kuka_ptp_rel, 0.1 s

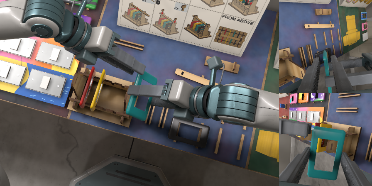R joints 97 39 -80 132 -82 52 -83, 433 36 204, 2 71 -71, -1 -71 -71, 69. L joints 99 52 -79 122 120 -60 69, 486 74 239, -1 -70 -71, -1 -71 70, 26. Torso joints 575. Base. Camera 269 17 1001, 21 4 -98, 27 -96 2

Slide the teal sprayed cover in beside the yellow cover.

R: GRIP(59.6)
L: PTP_REL {A1 -0.76, A2 -1.04, A3 -0.78, A4 0.50, A5 -1.91, A6 1.34, A7 1.14}
